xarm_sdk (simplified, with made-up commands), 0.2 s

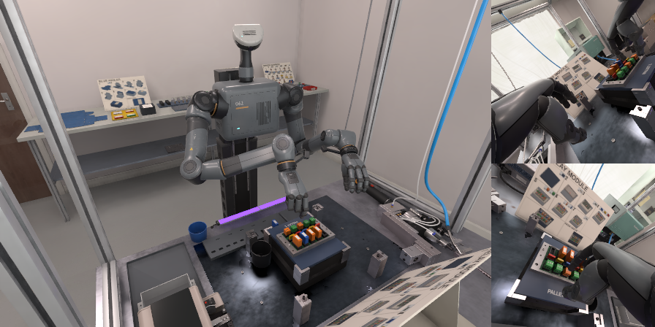R 570 -45 156, 4 -2 -100, 99 -17 4, 19, tips 17 22 124, 26 71 125, 6 45 71, -13 41 63. L 549 204 163, 42 -20 -88, -81 35 -47, 55, tips 17 -11 124, 27 -82 125, 6 -83 125, -16 -84 121. Base. Camera 1126 -445 692, -82 33 -47, 38 92 -3
right.set_servo_cartesian([570.4, -45.2, 155.9, 177.8, 0.6, 80.4])
right.set_gripper_position(170)
right.move_thumb(16.6, 22.1, 123.8)
right.move_index(25.7, 70.9, 125.0)
right.move_middle(5.6, 44.6, 71.0)
right.move_ring(-13.3, 41.5, 63.2)
left.set_servo_cartesian([549.2, 204.2, 163.3, -152.1, -1.1, -113.7])
left.set_gripper_position(488)
left.move_thumb(16.9, -11.1, 123.9)
left.move_index(26.8, -82.4, 124.8)
left.move_middle(5.6, -83.0, 124.6)
left.move_ring(-15.9, -83.5, 121.1)
base.move(0.0, 0.0, 0.0)

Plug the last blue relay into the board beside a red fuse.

right.set_servo_cartesian([528.0, -56.7, 143.8, 178.9, 0.4, 80.9])
right.set_gripper_position(175)
right.move_thumb(16.7, 22.2, 123.9)
right.move_index(25.5, 70.7, 124.9)
right.move_middle(5.6, 43.6, 75.0)
right.move_ring(-13.3, 40.6, 66.5)
left.set_servo_cartesian([549.1, 204.7, 163.1, -152.1, -1.0, -113.7])
left.set_gripper_position(489)
left.move_thumb(17.0, -10.9, 123.9)
left.move_index(26.6, -83.3, 124.8)
left.move_middle(5.6, -82.7, 124.7)
left.move_ring(-16.3, -83.9, 121.1)
